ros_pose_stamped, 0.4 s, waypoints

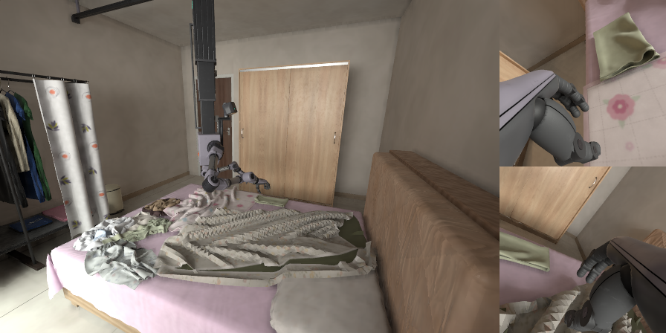R 400 -302 762, 31 15 -94, 84 41 34, 50, tips 15 14 124, 23 79 125, 5 79 125, -14 79 122, -35 80 109. L 388 299 626, -1 0 -100, -96 30 1, 46, tips 15 -16 125, 23 -77 126, 5 -78 125, -14 -78 122, -35 -78 110. Base. Camera -137 -1821 1380, 26 93 -25, 96 -27 1
right_pose: {position: {x: 0.4000, y: -0.3018, z: 0.7623}, orientation: {x: 0.522, y: 0.835, z: 0.148, w: 0.092}}
right_gripper: {position: 0.0500}
right_thumb: {thumb_x: 0.0147, thumb_y: 0.0140, thumb_z: 0.1243}
right_index: {index_x: 0.0234, index_y: 0.0790, index_z: 0.1254}
right_middle: {middle_x: 0.0050, middle_y: 0.0791, middle_z: 0.1251}
right_ring: {ring_x: -0.0137, ring_y: 0.0795, ring_z: 0.1216}
right_little: {little_x: -0.0349, little_y: 0.0796, little_z: 0.1093}
left_pose: {position: {x: 0.3877, y: 0.2991, z: 0.6258}, orientation: {x: 0.594, y: -0.805, z: -0.002, w: 0.002}}
left_gripper: {position: 0.0464}
left_thumb: {thumb_x: 0.0151, thumb_y: -0.0162, thumb_z: 0.1246}
left_index: {index_x: 0.0232, index_y: -0.0775, index_z: 0.1257}
left_middle: {middle_x: 0.0050, middle_y: -0.0777, middle_z: 0.1254}
left_ring: {ring_x: -0.0135, ring_y: -0.0775, ring_z: 0.1216}
left_little: {little_x: -0.0346, little_y: -0.0783, little_z: 0.1097}
base: {forward: 0.0000, left: 0.0000, turn_left: 0.000}

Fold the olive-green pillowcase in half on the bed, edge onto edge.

right_pose: {position: {x: 0.3999, y: -0.3016, z: 0.7622}, orientation: {x: 0.522, y: 0.835, z: 0.147, w: 0.092}}
right_gripper: {position: 0.0499}
right_thumb: {thumb_x: 0.0147, thumb_y: 0.0138, thumb_z: 0.1243}
right_index: {index_x: 0.0231, index_y: 0.0791, index_z: 0.1254}
right_ring: {ring_x: -0.0134, ring_y: 0.0793, ring_z: 0.1217}
right_little: {little_x: -0.0353, little_y: 0.0797, little_z: 0.1093}
left_pose: {position: {x: 0.3874, y: 0.2995, z: 0.6260}, orientation: {x: 0.594, y: -0.805, z: -0.001, w: 0.002}}
left_gripper: {position: 0.0461}
left_thumb: {thumb_x: 0.0150, thumb_y: -0.0164, thumb_z: 0.1246}
left_index: {index_x: 0.0234, index_y: -0.0780, index_z: 0.1256}
left_middle: {middle_x: 0.0050, middle_y: -0.0780, middle_z: 0.1254}
left_ring: {ring_x: -0.0137, ring_y: -0.0782, ring_z: 0.1215}
left_little: {little_x: -0.0343, little_y: -0.0788, little_z: 0.1097}
base: {forward: 0.0000, left: 0.0000, turn_left: -0.195}
